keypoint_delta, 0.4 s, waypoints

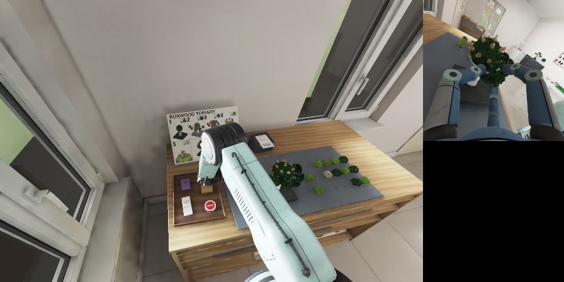R 222 634 475, 100 -1 1, 1 -1 -100, 33, tips 0 -23 146, 21 13 146, -21 13 146. Base. Head -20 42. Camera 1580, 0 67 74, 100 0 0

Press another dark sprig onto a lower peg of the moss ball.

R506500504501498483500499512t500514494i481489490m520489490 B500500500 E501500
